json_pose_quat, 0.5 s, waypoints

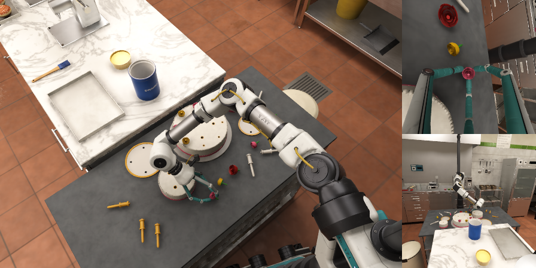R 267 -396 29, -55 44 -71, 25 90 36, 31, tips 0 -23 199, 18 10 199, -19 10 199. Base. Camera 398 22 1258, -12 -50 -86, -96 28 -3
{"arm": {"position": [0.267, -0.396, 0.029], "rotation": [0.316, -0.064, -0.922, -0.215], "gripper": 0.031, "thumb": [0.000, -0.023, 0.199], "index": [0.018, 0.010, 0.199], "middle": [-0.019, 0.010, 0.199]}, "base": [0.000, 0.000, 0.000]}

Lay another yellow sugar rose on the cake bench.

{"arm": {"position": [0.287, -0.494, 0.128], "rotation": [0.184, 0.067, -0.973, -0.123], "gripper": 0.063, "thumb": [0.000, -0.038, 0.199], "index": [0.033, 0.019, 0.199], "middle": [-0.033, 0.019, 0.199]}}
